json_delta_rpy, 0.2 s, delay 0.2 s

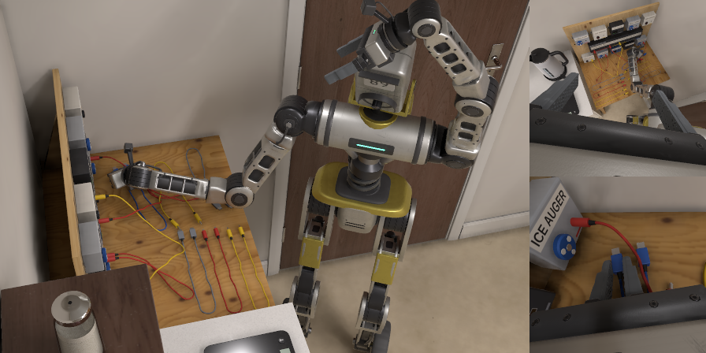R 71 -751 25, -54 -60 -60, -75 67 0, 16. L 273 -103 735, 4 -75 -67, -99 6 -12, 110. Base. Camera 1516 1 1646, -69 -14 -71, -24 97 5

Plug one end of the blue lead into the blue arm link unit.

{"right": {"position": {"x": 10.7, "y": 5.5, "z": 11.7}, "rotation": {"roll": 0.0, "pitch": 0.0, "yaw": 12.1}, "grip": 0.00}}
